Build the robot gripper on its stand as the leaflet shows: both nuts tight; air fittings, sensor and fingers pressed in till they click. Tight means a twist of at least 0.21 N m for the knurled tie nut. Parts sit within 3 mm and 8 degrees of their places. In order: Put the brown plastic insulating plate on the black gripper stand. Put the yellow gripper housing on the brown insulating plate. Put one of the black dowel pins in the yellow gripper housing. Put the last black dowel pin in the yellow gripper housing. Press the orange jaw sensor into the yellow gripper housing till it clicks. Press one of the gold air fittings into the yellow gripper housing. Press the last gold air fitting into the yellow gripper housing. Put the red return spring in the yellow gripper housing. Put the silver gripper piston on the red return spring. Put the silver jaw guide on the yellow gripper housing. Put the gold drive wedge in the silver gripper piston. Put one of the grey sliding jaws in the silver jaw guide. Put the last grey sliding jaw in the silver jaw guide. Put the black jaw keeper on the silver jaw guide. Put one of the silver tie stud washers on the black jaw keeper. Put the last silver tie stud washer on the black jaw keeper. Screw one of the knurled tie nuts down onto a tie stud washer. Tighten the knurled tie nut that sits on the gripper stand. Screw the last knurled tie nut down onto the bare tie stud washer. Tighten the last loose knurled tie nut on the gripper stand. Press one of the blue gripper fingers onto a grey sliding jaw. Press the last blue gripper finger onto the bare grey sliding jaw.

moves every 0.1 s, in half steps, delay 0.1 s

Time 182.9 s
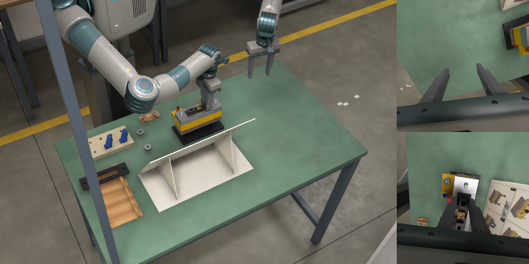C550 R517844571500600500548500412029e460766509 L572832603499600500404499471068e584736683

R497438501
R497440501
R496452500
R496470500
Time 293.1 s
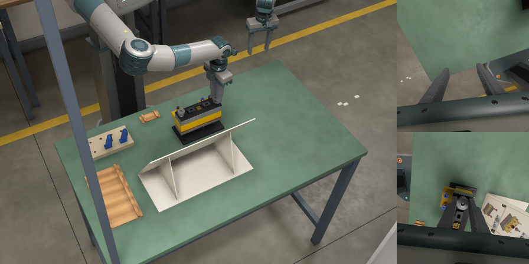C550 R527840576500600500547500412028e455749537 L575832642500600500404499471068e587734721

R491498499502648501500e499514502
R490498501502648501500
R490498501502648501500
R490498501501650503500
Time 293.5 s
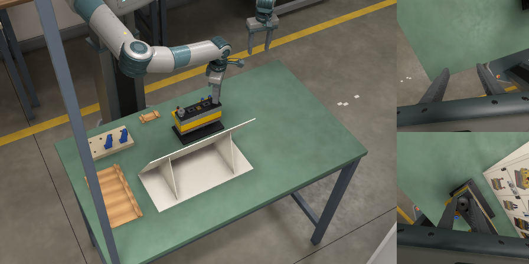C550 R527840576501600500465500406028e454751537 L575832641500600500404499471068e587734721

R491498504501650503500
R491498504502650501500
R491498504502648501500
R492498505502648501500e500520504
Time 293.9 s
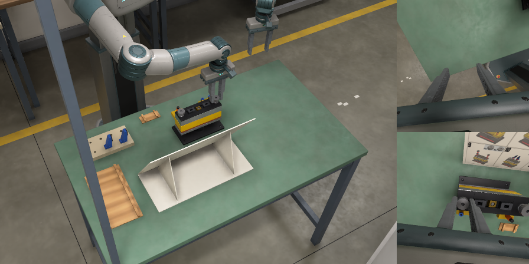C550 R527840575500600500406500465028e453754537 L575832641500600500404500471068e587734721

R492498505502648501500
R492498505502648501500
R493498503502628501500
R495498504502584501500
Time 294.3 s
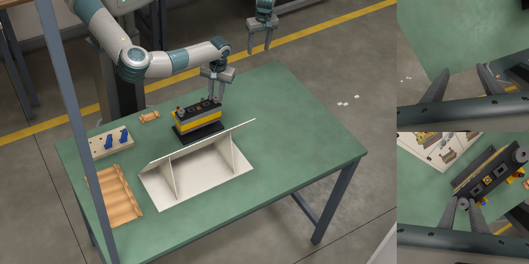C550 R527840576500600500411500546028e452757537 L575832641500600500404500471068e586734721

hold
hold
hold
hold
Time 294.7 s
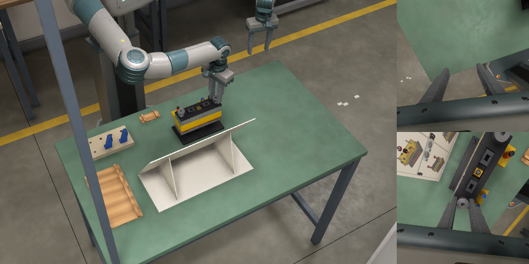C550 R527840576500600500427500568028e452759537 L575831641500600500404500471068e586734721

R495498504502500501515
R495498504502498501509
hold
hold
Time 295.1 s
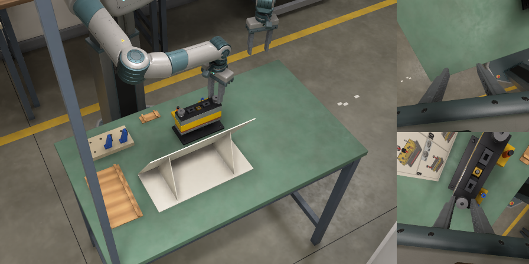C550 R527840576500600500427500568037e452759537 L575831642500600500404500471068e586734721

R498498499500494500500
R498498499500458500500
R497498501500412500500
R496498500501376498500
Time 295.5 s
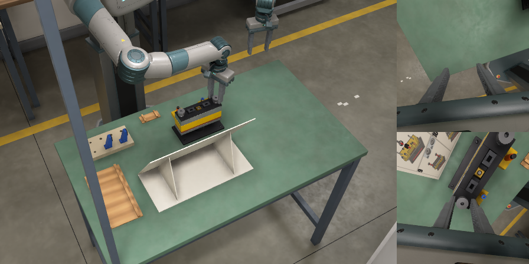C550 R527840576499600500419499558037e452759537 L575832642500600500404500471068e586734721

R496498500501360498500
R496498500501354498500e505478499
R497498501501352498500
R497498501501352498500
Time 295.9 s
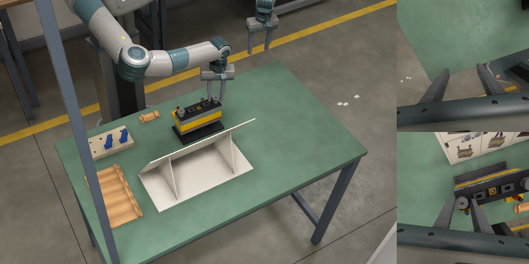C550 R526840576499600500401500484037e453756537 L575831642500600500404500471068e586734721

R497498501500352500500
R497498501500350500500
R497496501501350498500
R497498501501352498500
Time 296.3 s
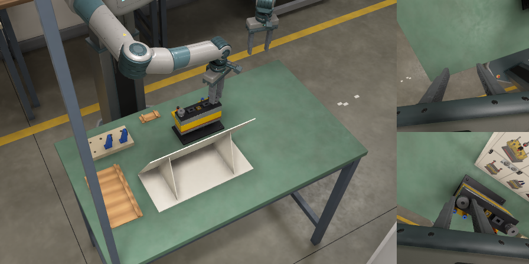C550 R527840576499600500447500415037e454753537 L575832642500600500404500471068e587734721

R496498500501352498500e507478500
R496498500500352500500
R497498501500350500500
R497496501500350500500
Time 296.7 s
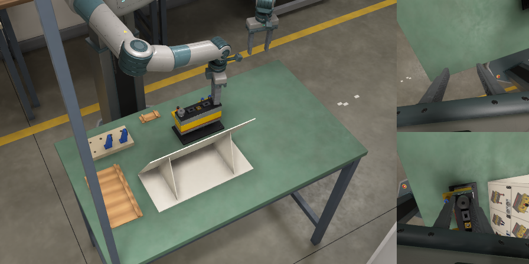C550 R527840576500600500529500404037e454750537 L575832641500600500404500471068e586734721

R497498501501352498500
R497498501501352498500
R497498501500352500500
R497498501500352500500
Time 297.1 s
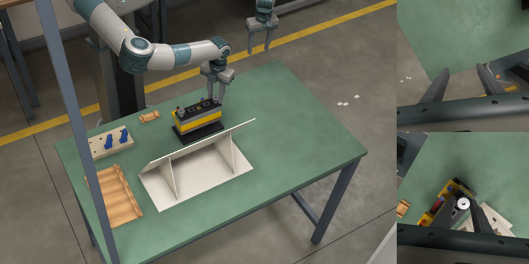C550 R527840576500600500591500458037e455748537 L575831642500600500404500471068e586734721

R497498501500352500500
R497498501500350500500
R497498501500350500500
R497498501500350500500
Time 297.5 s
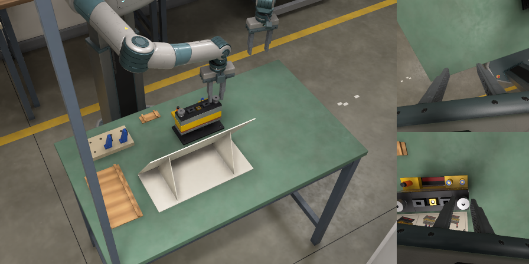C550 R527840576500600500591500541037e455746537 L575832642500600500404500471068e586734721

R496498500500352500500e507488504
R496498500500352500500
R497496501500352500500
R497498501500352500500
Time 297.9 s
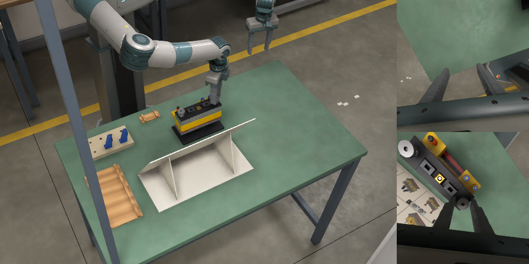C550 R527840576500600500530500595037e456744537 L575831642500600500404500471068e586734721

R497498501500380500500
R497498501500426500483
R497498501500494500500
R496498500500558500500
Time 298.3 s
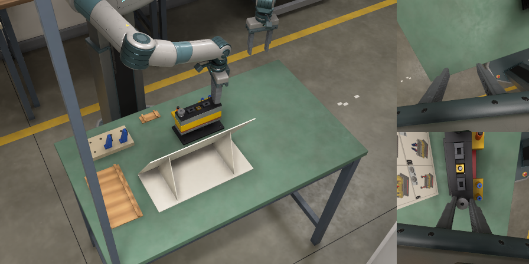C550 R527840576500600500470500595028e456743537 L575832642500600500404500471068e586734721

R496498502500602500500
R496498502500626500490
R496498502500632500490
R497498501500634500500e501508503
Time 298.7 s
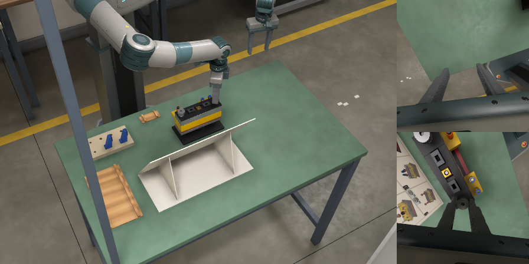C550 R527840576500600500524500597028e456744537 L575832641500600500404500471068e586734721

R496498500500634500500
R496498500500636500500
R496498500500636500500
R496498500500636500500
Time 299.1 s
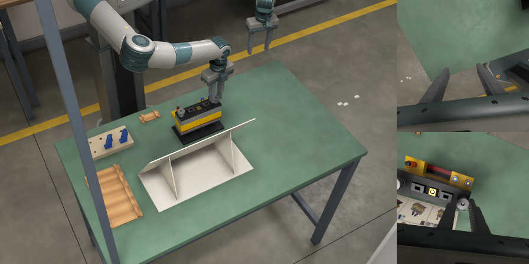C550 R527840576500600500584500554028e456745537 L575832642500600500404499471068e587734720

R496498500500636500500e502506501
R494498499500634500500
R494498499500608500500
R494498499500568500500
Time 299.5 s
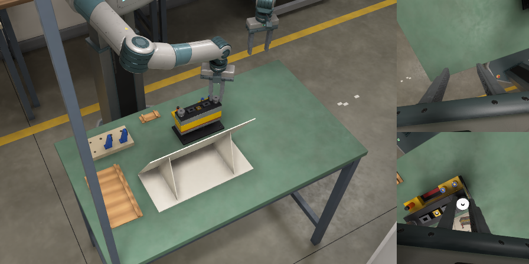C550 R527840576500600500598500480028e455747537 L575832642500600500404500471068e587734721

hold
hold
hold
hold
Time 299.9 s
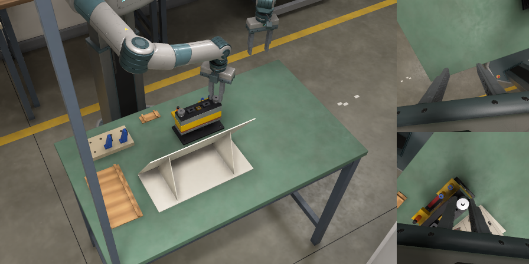C550 R527840576500600500592500461028e455747537 L575832642500600500404500471068e587734721

R494498499499516502500
R494498499499528502500
R494498499499526502500
R493498500499516502500
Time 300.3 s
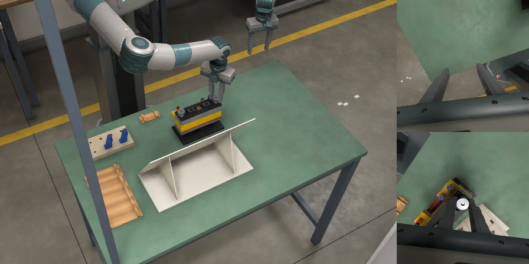C550 R527840576500600500588500452028e455747537 L575832642500600500404500471068e587734721

hold
hold
hold
hold
R491498499500516500500
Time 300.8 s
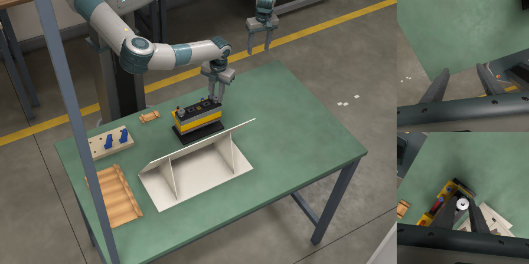C550 R527840576500600500586500448028e455747537 L575832641500600500404500471068e587734721

R491498499500528500500
R491498499500528500500
hold
hold
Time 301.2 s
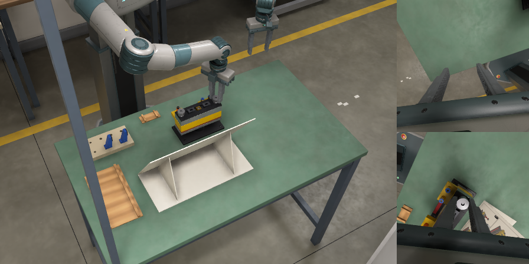C550 R527840576501600500580500439028e455748537 L575832642500600500404499471068e586734721

hold
hold
R493498500501544503500
R493498500501586503500
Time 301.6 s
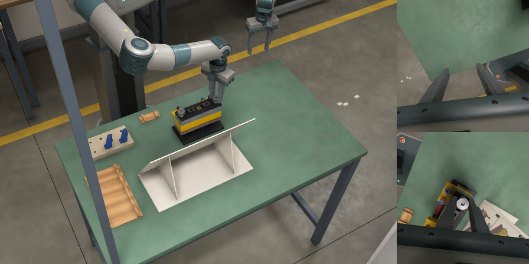C550 R527840576501600500578500437028e455748537 L575832642500600500404500471068e587734721

R491498499501620503500
R493496500499630502500
R495498501500634500500
R496498502500636500500
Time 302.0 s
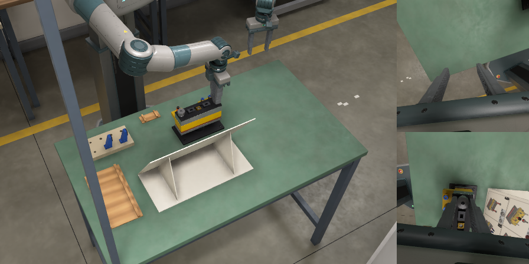C550 R527840576500600500533500406030e454750537 L575831641500600500404500471068e586734721

R496498502502636501490e501512503
R497498501502630501490
R497498501500594500490
R496498500500552500500
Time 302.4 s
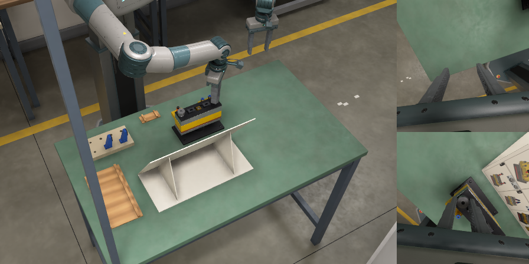C550 R527840576500600500459500409028e454751537 L575832642500600500404500471068e586734721

R496498500
hold
hold
hold
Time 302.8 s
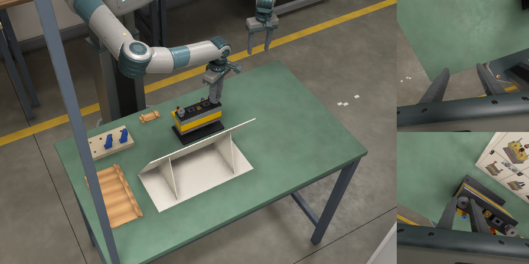C550 R527840576500600500440500420029e454752537 L575832642500600500404500471068e586734721

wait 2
R497498498500530500500
R497498498500554500500
R497498498500552500500
hold
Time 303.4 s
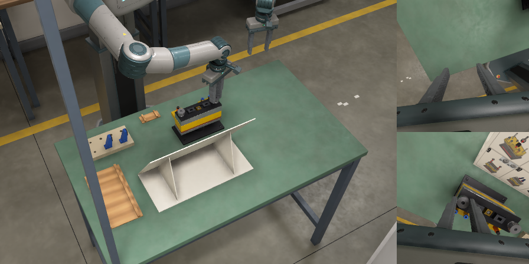C550 R527840576500600501430500428029e454753537 L575832642500600500404500471068e586734721

R497498498500514500500
hold
hold
hold
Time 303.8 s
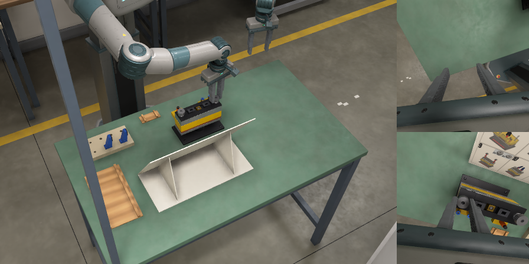C550 R527840576500600501421500438028e453753537 L575832642500600500404500471068e587734721

R497498498498530499500
R497498498497554501500
R497498498497554501500
hold
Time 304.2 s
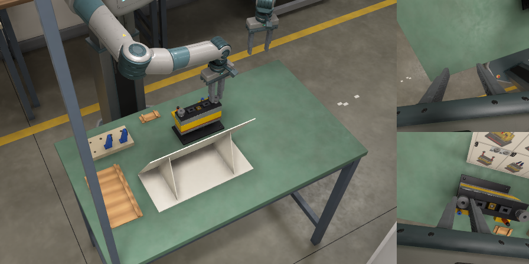C550 R527840576500600501414500448029e453754537 L575832642500600500404500471068e587734721

R494498499500514500500
hold
hold
R494498499500502500514
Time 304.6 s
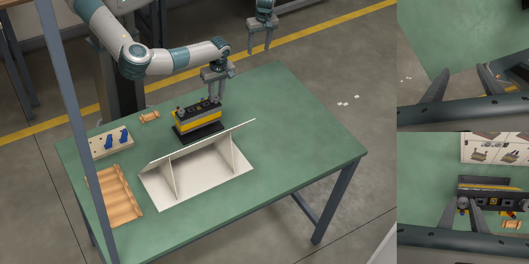C550 R527840576500600500408500461029e453754537 L575832642500600500404500471068e587734721

R494498499500500500509
R497498501500500500500
hold
R499496502
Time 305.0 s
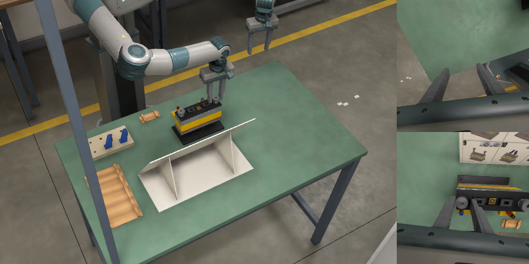C550 R526840576500600500408500461038e453754536 L575831641500600500404500471068e587734721

R496484500
R488470497500496500500
R461456488500482500500
R429452479500466500500
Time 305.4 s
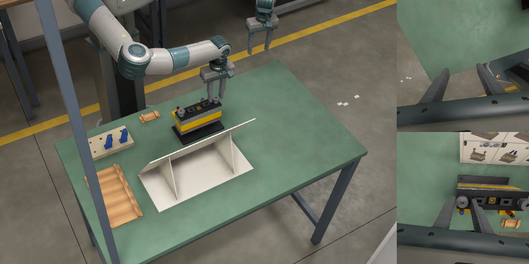C550 R526839576500600500408500461038e453753536 L575832642500600500404499471068e586734721

R392462466500448500500
R365480457500436500500
R352496451500428500500e376478435
R346502450502424501506e365482441
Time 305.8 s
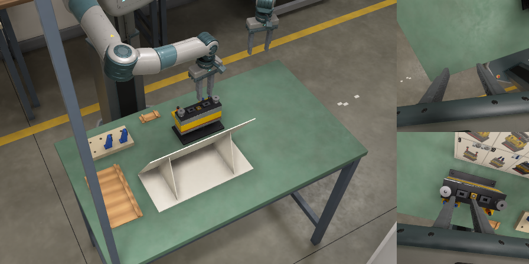C550 R512832571500600500420500439038e440748527 L575832642500600500404499471068e586734721

R345508452502422501500e365480450
R345512452501424503500
R347524453501424503500
R348536454502426501500
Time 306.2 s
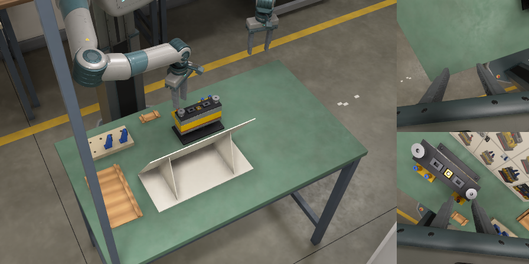C550 R487834562501600500454500411044e418745518 L575832641500600500404500471068e586734721

R350546455502426501500
R350548455500428500500e351502492
R351548453500428500500e355496502
R353548454500428500500e357494510
